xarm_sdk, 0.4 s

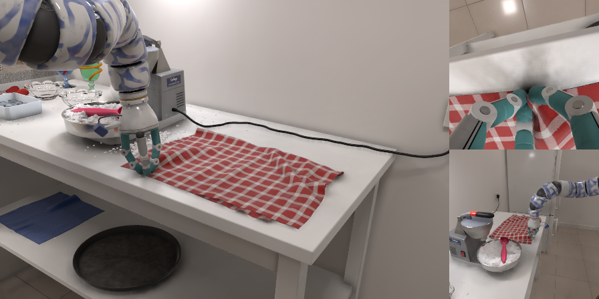R 494 -271 19, 5 -14 -99, 69 72 -7, 3, tips 0 -4 149, 12 7 147, -8 4 150. Camera -137 -893 406, 78 51 -36, 56 -83 3
arm.set_servo_cartesian([493.7, -271.2, 18.7, -176.1, 7.3, 137.1])
arm.set_gripper_position(16)
arm.move_thumb(0.0, -4.4, 148.9)
arm.move_index(12.5, 7.5, 147.5)
arm.move_middle(-7.8, 4.5, 149.6)

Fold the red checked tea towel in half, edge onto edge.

arm.set_servo_cartesian([491.9, -269.0, 17.6, -176.3, 6.8, 137.5])
arm.set_gripper_position(0)
arm.move_thumb(0.0, 12.4, 138.8)
arm.move_index(-5.7, -3.7, 136.2)
arm.move_middle(14.8, -8.7, 134.3)
